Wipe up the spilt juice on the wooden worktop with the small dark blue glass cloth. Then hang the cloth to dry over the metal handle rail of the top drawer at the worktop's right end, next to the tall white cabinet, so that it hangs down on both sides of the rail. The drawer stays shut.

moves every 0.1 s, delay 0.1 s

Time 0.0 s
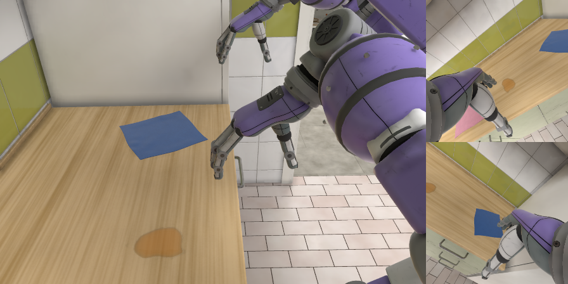C533 R515584475500600500400500500096t515488623i521606624m504606625r487607622e604560506 L512590369500600500600500500096t515512623i521394624m504394625r487393622e549560296

hold
Lt507496501i500497499m500499500
Lt537473501i501491496m500491499r500496499
Lt558443487i503475486m500478495r498487495
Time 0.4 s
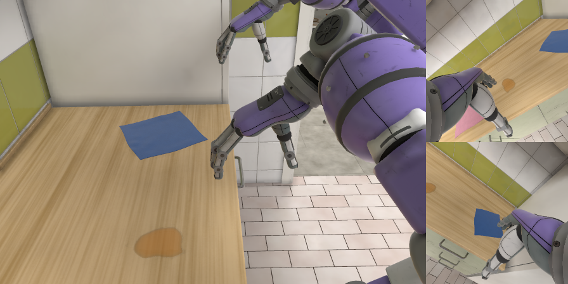C533 R515584475500600500400500500096t515488623i521606624m504606625r487607622e604560506 L512589369500600500600500500096t517511623i521394624m504394625r487393622e549560296

Lt550418467i505470479m500461483r496472485
Lt510413453i505473478m500465479r496470480
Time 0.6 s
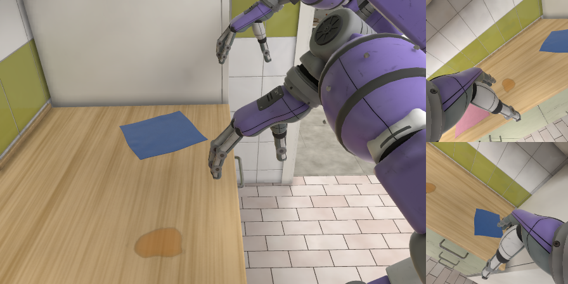C533 R515584475500600500400500500096t515488623i521606624m504606625r487607622e604560506 L512590369500600500600500500089t553488623i522385620m504383624r487388620e549560296

Lt485439464i503484485r497479484
Lm501491491r498489490
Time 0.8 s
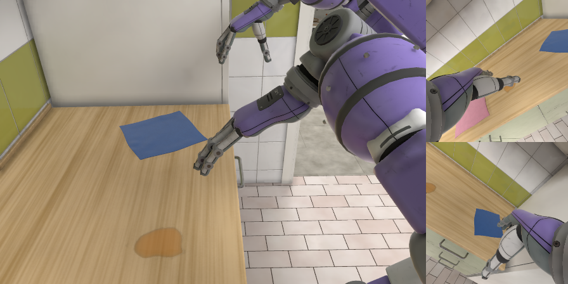C533 R515584475500600500400500500096t515488623i521606624m504606625r487607622e604560506 L512590369500600500600500501054t580429594i525366607m504355611r484366608e549560296

Lt488490495r499495495
Lt492496499
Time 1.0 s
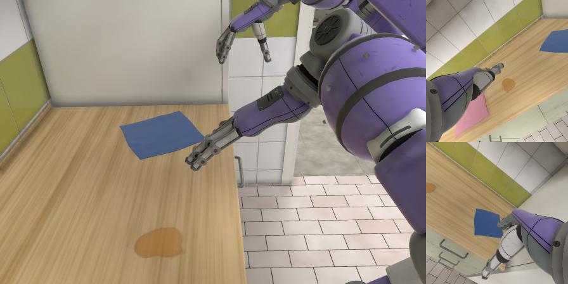C533 R515584475500600500400500500096t515488623i521606624m504606625r487607622e604560506 L512590369500600500600500500033t563401577i527358599m504348603r483357600e549560296

R500500501 Li500499498
R500501505
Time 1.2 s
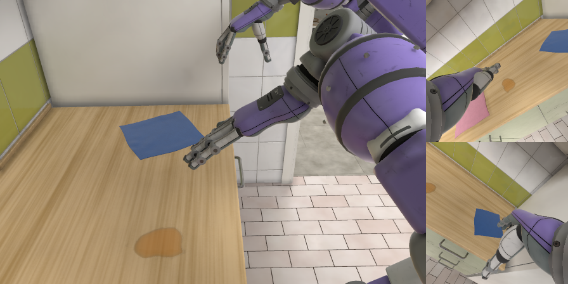C533 R515584475500600500400500500096t515488623i521606624m504606625r487607622e604560506 L512590369500600500600500500031t559398576i527357598m505346602r482355598e549560296

R500503513498501501500 Lt499499499
R500505520497502502500e505519507 Li500500499
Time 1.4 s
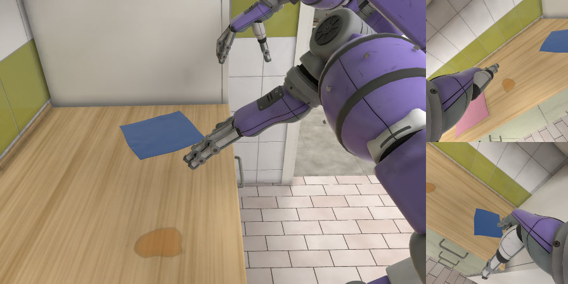C533 R515584476500600500400500500096t515488623i521606624m504606625r487607622e604560507 L512590369500600500600500500030t556397576i527358599m505346602r482355597e549560296

R500509525497502502500e505525508 Li500500499
R499514528496501501500e502530508
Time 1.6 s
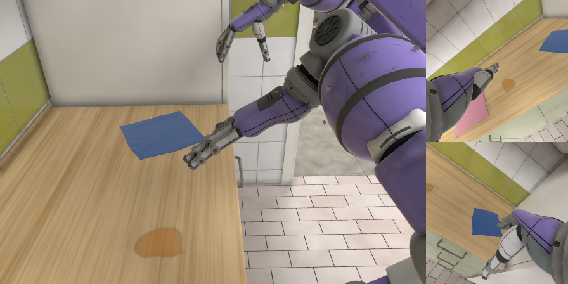C533 R515585480498600498400498501096t515488623i521606624m504606625r487607622e605564508 L512590369500600500600500500029t555396575i526359600m505346602r482355597e549560296

R496520527495500501500e499537508 Li500499499
R492526524495498501500e492543507 Li500496495
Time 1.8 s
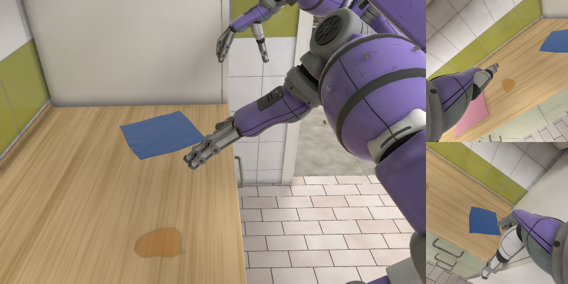C533 R515588486497600495400497502096t515488623i521606624m504606625r487607622e605571510 L512590369500600500600500500028t555396575i526361602m505346602r482355597e549560296

R488529515496496500500e486542503
R482532505497493499500e477541500
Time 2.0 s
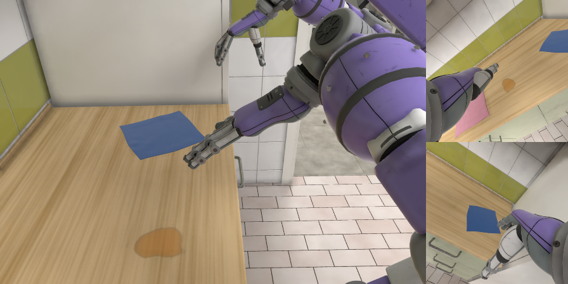C533 R513593491496599490400496501096t515488623i521606624m504606625r487607622e604580511 L512589369500600500600500500028t555396575i526360602m505346602r482355597e549560296

R477532495498491499500e469541495
R472526484499488500500e463534491 Li501497496
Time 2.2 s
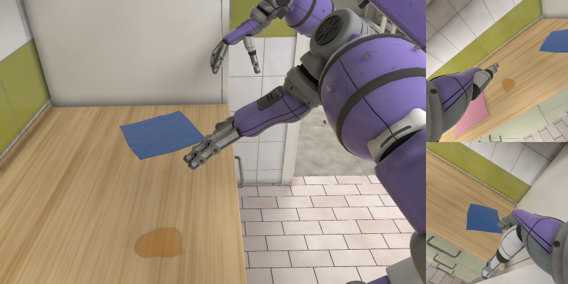C533 R510600492497599487400497496096t515488623i521606624m504606625r487607622e599589511 L512590369500600500600500500028t555396575i526360601m505346602r482355597e549560296

R469523474501486500500e459527487
R468516467503485500500e457518484
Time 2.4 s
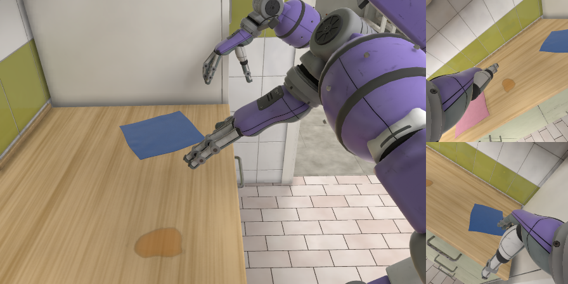C533 R504606489499599486401497488096t515488623i521606624m504606625r487607622e591597510 L512589369500600500600500500028t555396575i526360601m505346602r482355597e549560296

R469510463505484500500e457511482
R473504465506486501500e462505482 Li500497496
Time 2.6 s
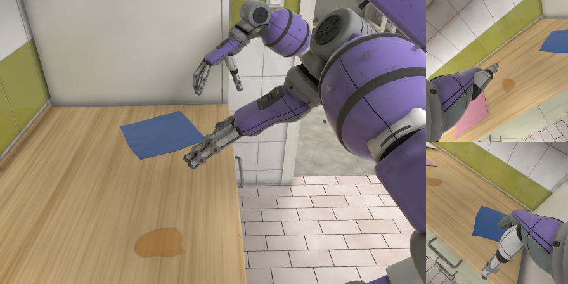C533 R497610482501599488403498476096t515488623i521606624m504606625r487607622e582601506 L512589369500600500600500500028t555396575i527360601m505346602r482355597e549560296

R477500467506487502500e467501483
R482497471506489502500e474499485
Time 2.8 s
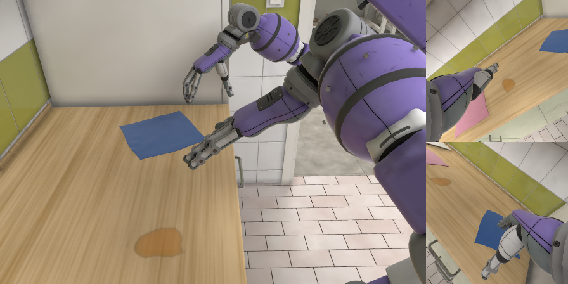C533 R491611475502600492406499466096t515488623i521606624m504606625r487607622e573603502 L512590369500600500600500500028t555396575i527360601m505346602r482355597e549560296

R487497478505492501500e482497489
R492498487503496501500
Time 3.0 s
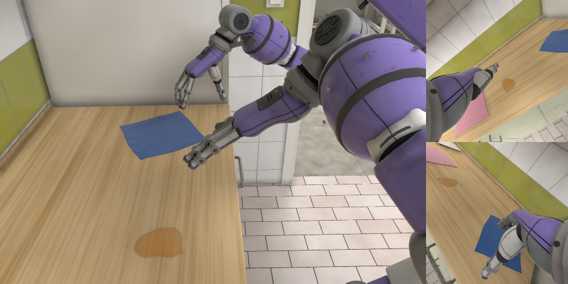C533 R487610469501600497409500458096t515488623i521606624m504606625r487607622e567602499 L512590369500600500600500500028t555396575i526360601m505346602r482355597e549560296

R497499495
hold
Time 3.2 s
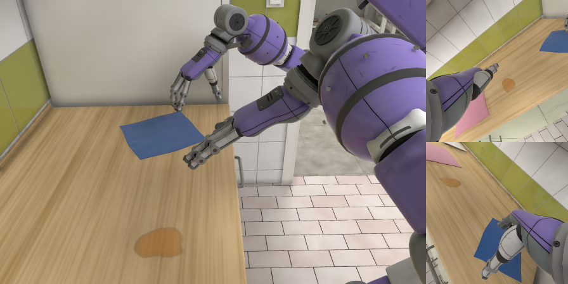C533 R485610466501600500411500454096t515488623i521606624m504606625r487607622e564601497 L512590369500600500600500500028t555396575i526360601m505346602r482355597e549560296

hold
hold
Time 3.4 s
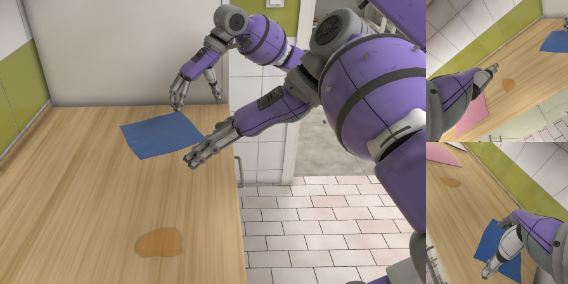C533 R485610465500600500411500454096t515488623i521606624m504606625r487607622e564601497 L512589369500600500600500500028t555396575i526360601m505346602r482355597e549560296

R498506499t500504501i500497501m500496500r500496500 L508507503
R496512499t500509501i500491501m500491500r500491500 L517516506
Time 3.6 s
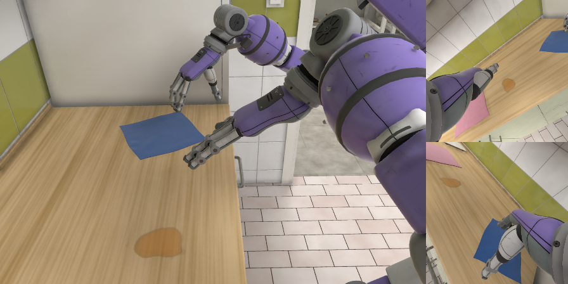C533 R485610465500600500411500454096t515488623i521606624m504606625r487607622e564602497 L512590369500600500600500500028t555396575i526360601m505346602r482355597e549560296

R495516498500499500500t500510501i500489501m500488500r500488500 L526525511
R495516498t500513500i500488500m500488500r500488500 L531532515
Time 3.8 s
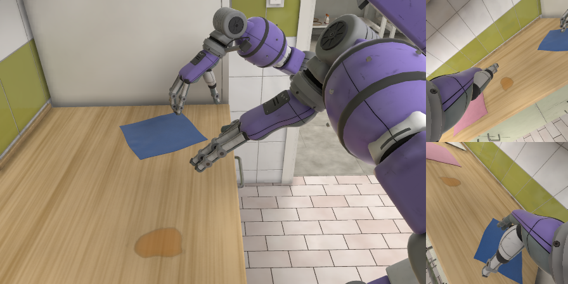C533 R484612465500600500411500454094t515492624i521601625m504602625r488602622e564603497 L515593370500600500600500500028t555396575i526360601m505346602r482355597e548560296

R495516498t500512500i500489500m500488500r500488500 L532536519
R496516498t500512500i500489500m500488500r500488500 L530539523e484506523
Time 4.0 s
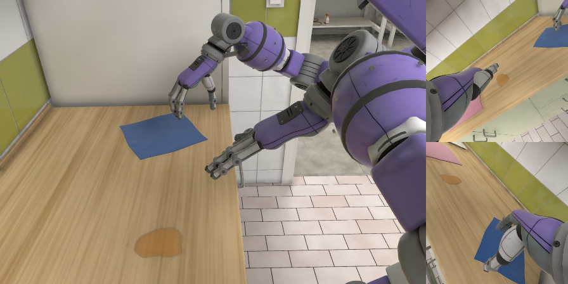C533 R483616464500600500411500454079t515500624i521593626m504594625r488594622e564604496 L522599373500600500600500501028t555396575i526360601m505346602r482355597e547562298

R496516498t500502500i500499500m500497500r500494500 L525538526500502501500e483505530
R495516498t500512500i500495500m500498500r500495500 L522539529500503502500
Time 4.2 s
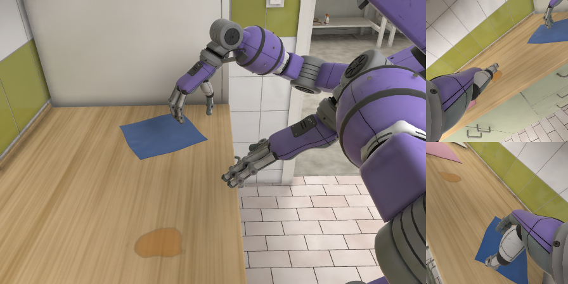C533 R482619464500600500411500454064t515507624i521586626m504586625r488586622e565605496 L528607378500600500600500501028t555396575i526360601m505346602r482355597e543563303

R495515498t500502500i500498500m500498500r500498500 L519538531500503502500
R495516498t500504500i500496500m500495500r500496500 L516539533501503502500e483513546
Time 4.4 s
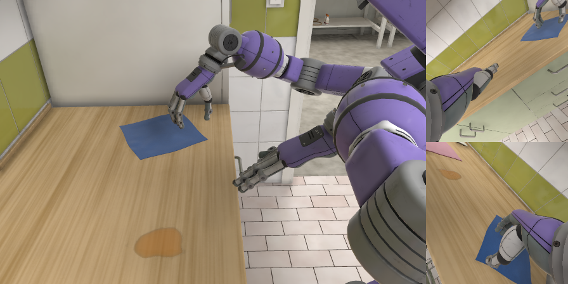C533 R481622464500600500411500454061t515510625i521586626m504585625r488583622e565607496 L533616384498600500600502499028t555396575i526360601m505346602r482355597e539565311

R496515499i500496500m500495500 L514538533501503503500e489503548
R497514498t501513498i500493499m500497499 L514540534500503503500e491505553
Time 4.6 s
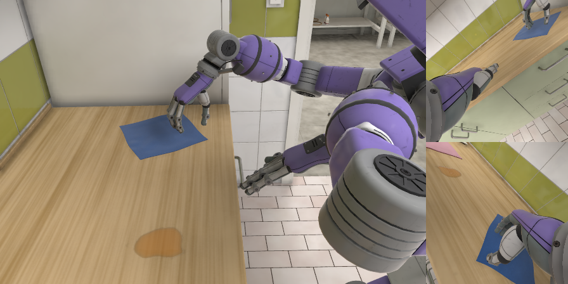C533 R480626463500600500411500454055t515513625i521583626m504583625r488581622e565608496 L536624391496600500600504496028t555396575i526360601m505346602r482355597e535567320

R498513499t500501500i500498500m500498500 L514540532500503503500
R498511500 L513541530501503503500
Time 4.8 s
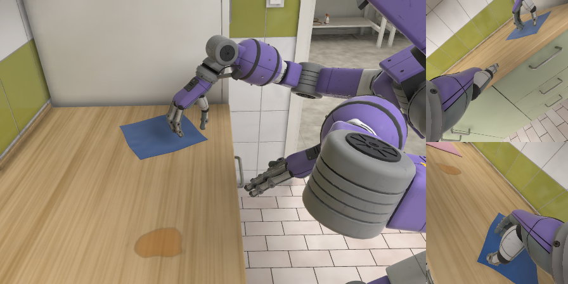C533 R479629463500600500411500454048t515516624i521579625m504580625r488580622e565609495 L539633398494600500600506494028t555396575i526360601m505346602r482355597e533568332

R499510500 L512543528502505505500e496543540
R499509500 L513544527502507509500e498560534
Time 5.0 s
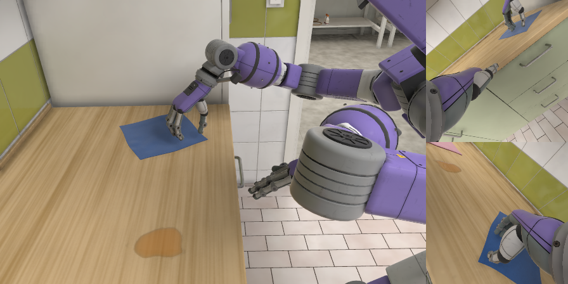C533 R479631463500600500411500454047t515517624i521579625m504579625r488580622e565610495 L542641405492600500599508492028t555396575i526360601m505346602r482355597e532574342

R499509499 L513546524503508511500e503568527
R500509500 L512547522504509512500e509564521
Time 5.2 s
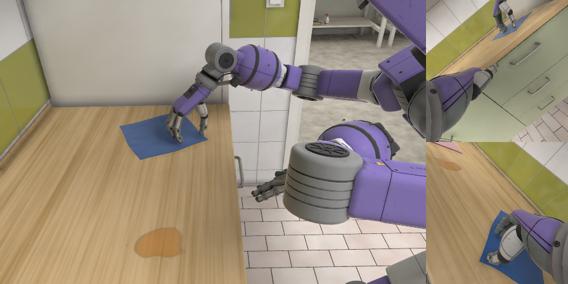C533 R479633463500600500411500454049t515515624i521579626m504579625r488580622e565611495 L544651411486599502598514487028t555396575i526360601m505346602r482355597e532586350

L511549520504510513500e514562516
R501504500 L511548519503509513500e518559511
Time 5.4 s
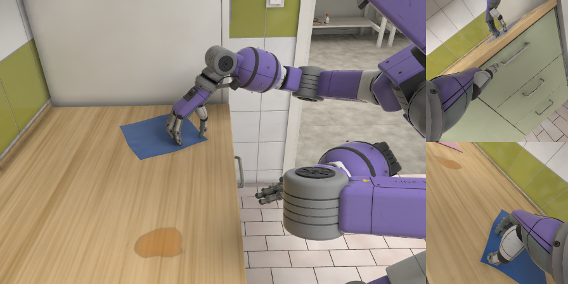C533 R479635463500600500411500454049t515515624i521579626m504579625r488580622e566612495 L547661416478597506596523481028t555396575i526360601m505346602r482355597e533600355

R500504500500500500500 L510549519503509513500e521557507
Rt500499500 L509547518503509512500e524553502
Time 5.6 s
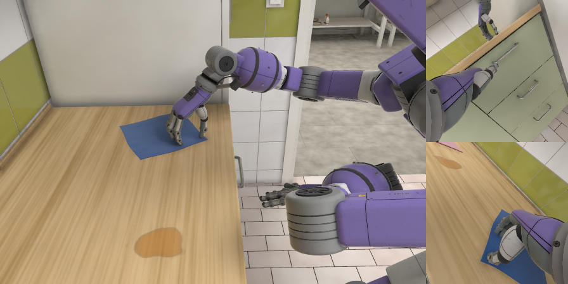C533 R479635463500600500411500454049t515515624i521580626m504579625r488580622e566612495 L549671420469595510592532476028t555396575i526360601m505346602r482355597e537612357

Rm500501500 L508539514503508510500e521542498
L505527509502506507500e516528497
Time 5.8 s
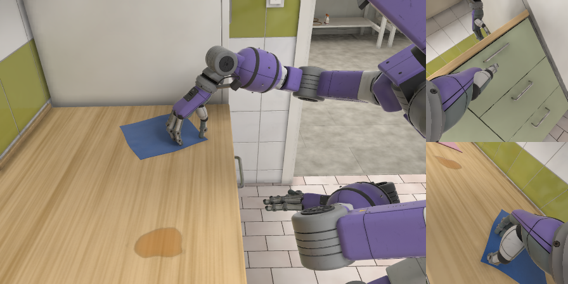C533 R479635463499600500411499454049t515515624i521579626m504579625r488580622e566612495 L551681424462591514586541471028t555396575i526360601m505346602r482355597e542624358

L502514503e508514497
Le503506498
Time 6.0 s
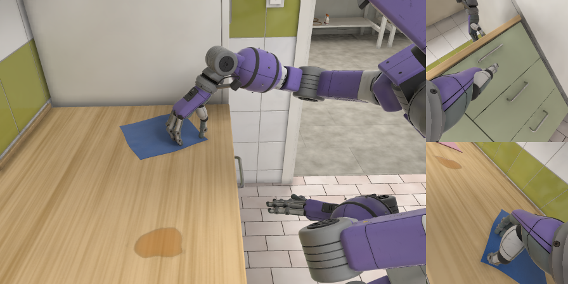C533 R479635463499600500411499454050t515515624i521579626m504579625r488580622e566612495 L552687427457589517583546467028t555396575i526360601m505346602r482355597e546630358

L499501499500500500500
Rt501499500
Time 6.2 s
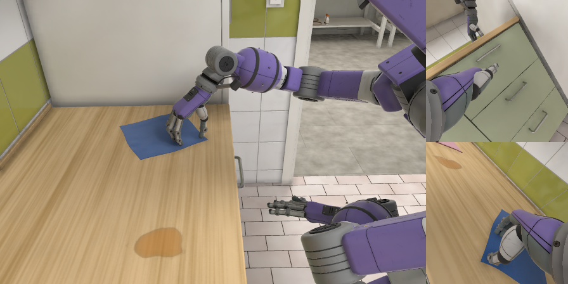C533 R479635463499600500411499454050t515515624i521579626m504580625r488580622e566612495 L552688427457588518582547467028t555396575i526360601m505346602r482355597e546631358

Ri501500499 L499500500
hold
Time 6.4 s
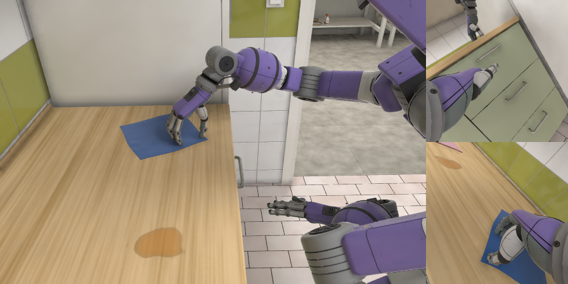C533 R479635463499600500411499454050t515515624i521579626m504580625r488580622e566612495 L552688427457588518582547467028t555396575i526360601m505346602r482355597e546631358

L498500500
hold
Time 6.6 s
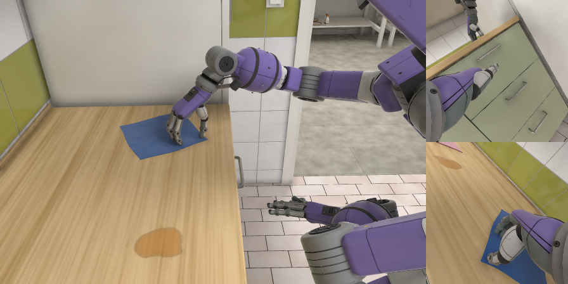C533 R479635463499600500411499454050t515515624i521579625m504579625r488580622e566612495 L552688427457588518582547467028t555396575i526360601m505346602r482355597e546631358

Rt501498501i499500501
hold
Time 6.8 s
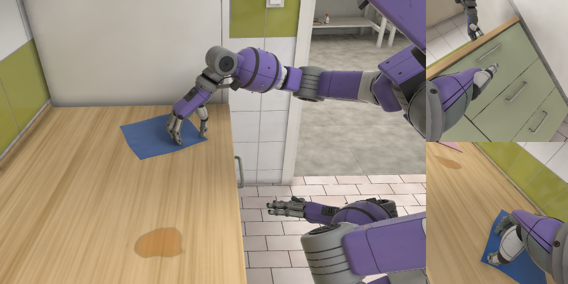C533 R479635463500600500411500454050t515515624i522579625m504579625r488580622e566612495 L552688427457588518582547467028t555396575i526360601m505346602r482355597e546631357

hold
Rt500504500i500495500m500495500r500495500
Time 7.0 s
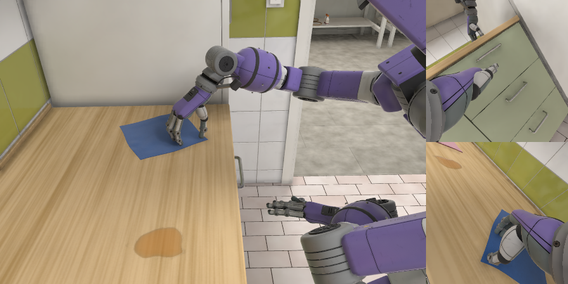C533 R479635463500600500411500454050t515515624i521579625m504580625r488580622e566612495 L552688427457588518582547467028t555396575i526360601m505346602r482355597e546631357

hold
Rt500505500i500495500m500495500r500495500
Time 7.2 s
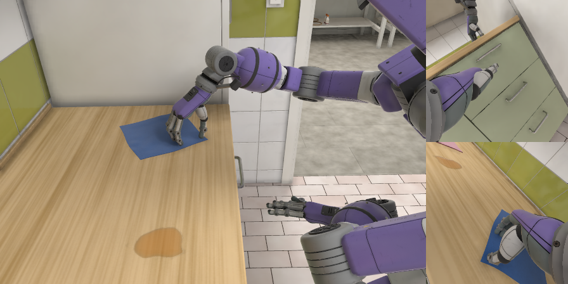C533 R479635463500600500411500454049t515515625i521578626m504579625r488579622e566612495 L552688427457588518582547467028t555396575i526360601m505346602r482355597e546631357

Ri500495500m500495500r500495500
Rt500505500i500495500m500495500r500495500
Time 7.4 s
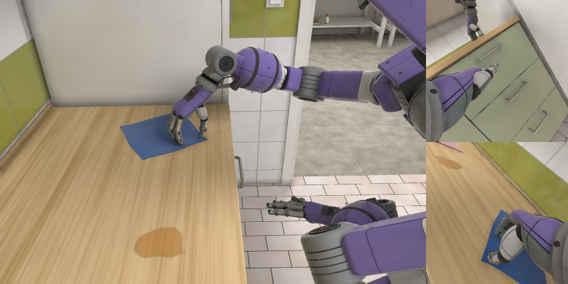C533 R479635463500600500411500454044t515516625i521575625m504575625r488575622e566612495 L552688427457588518582547467028t555396575i526360601m505346602r482355597e546631357

Rt501505500i500494500m500495500r500495500
Rt501506500i500494500m500495500r500495500
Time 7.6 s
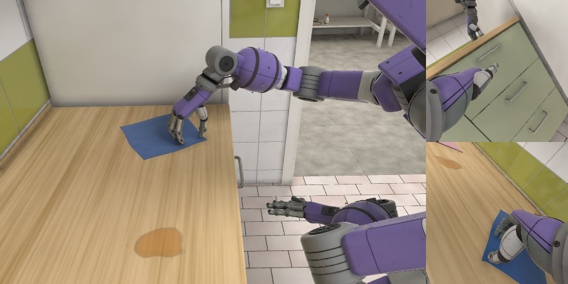C533 R479635463500600500411500454040t514517625i521572626m504572625r488572622e566612495 L552688427457588518582547467028t555396575i526360601m505346602r482355597e546631357

Rt501506500i500494500m500495500r500495500
Rt500506500i500494500m500495500r500495500
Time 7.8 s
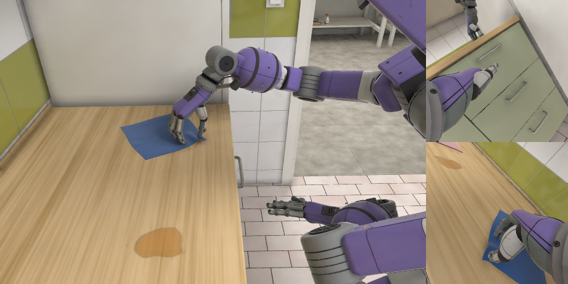C533 R479635463500600500411500454034t515519625i521569626m504569625r488569622e566612495 L552688427457588518582547467028t555396575i526360601m505346602r482355597e546631357

Rt500507500i500494500m500495500r500495500
Rt500507500i500494500m500495500r500495500
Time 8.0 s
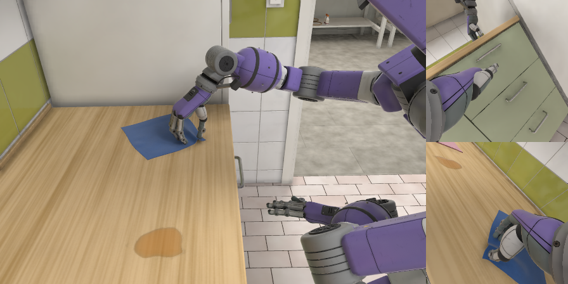C533 R479635463500600500411500454029t515522625i521565626m504565625r488565622e566612495 L552688427457588518582547467028t555396575i526360601m505346602r482355597e546631357

Rt500507500i500494500m500495500r500495500
Rt501507500i500494500m500495500r500495500
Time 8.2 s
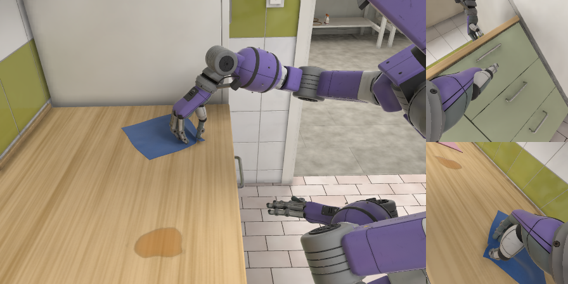C533 R479635463500600500411500454022t514525625i521562626m504562625r488562622e566612495 L552688427457588518582547467028t555396575i526360601m505346602r482355597e546631357

Rt501507500i500494500m500495500r500495500
Rt501507500i500493500m500495500r500494500
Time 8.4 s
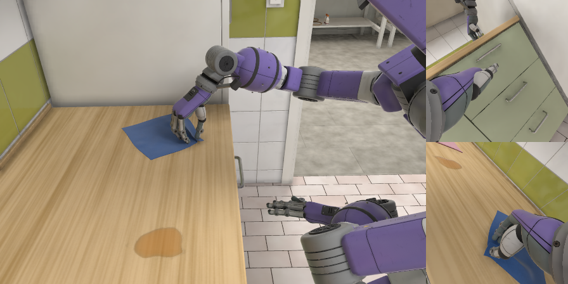C533 R479635463500600500411500454015t514528625i521558626m504559625r488559622e566612495 L552688427457588518582547467028t555396575i526360601m505346602r482355597e546631357

Rt500508499i500493499m500495500r500494500
Rt500509499i500492498m500495500r500494500
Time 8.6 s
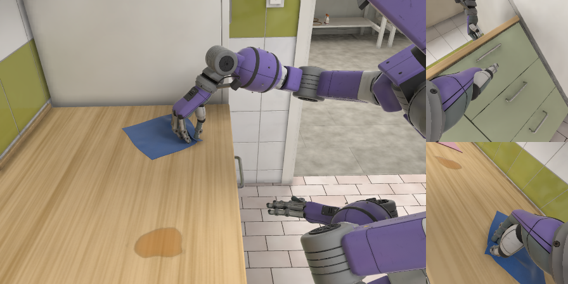C533 R479635463499600500411499454010t515531625i521556627m504556625r488556622e566612495 L552688427457588518582547467028t555396575i526360601m505346602r482355597e546631357

Rt500508499i500493498m500495500r500494500
Rm500495500r500495500
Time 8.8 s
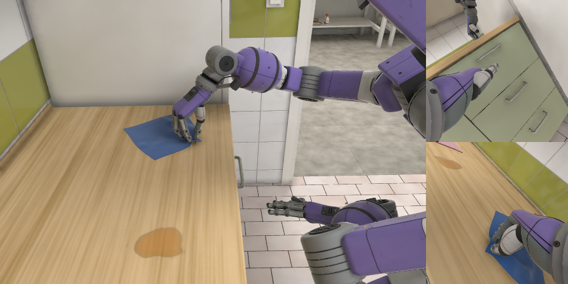C533 R479635463499600500411499454002t514535625i521551626m504553626r488552622e566612495 L552688427457588518582547467028t555396575i526360601m505346602r482355597e546631357

Rt501503499i500498499m500499499
Rt501509497i499495498m500498498
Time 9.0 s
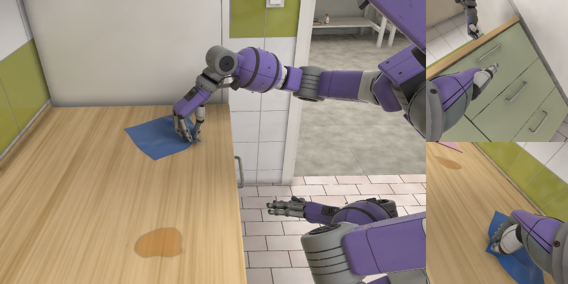C533 R479635463499600500411499454000t514536625i522551626m504551626r488548622e566612495 L552688427457588518582547467028t555396575i526360601m505346602r482355597e546631357

Rt502513496i499492497m500497498
Rt502515496i499490497
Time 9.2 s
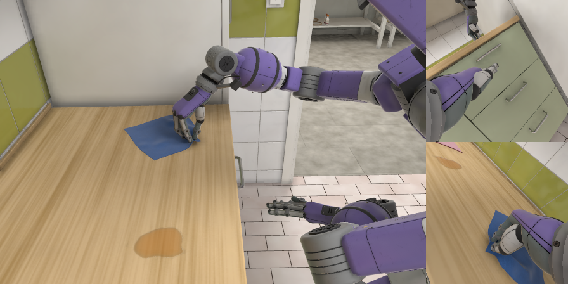C533 R479635463499600500411499454000t514536625i521552626m504550625r488547622e566612495 L552688427457588518582547467028t555396575i526360601m505346602r482355597e546631357

Rm500496499
Rt502515495
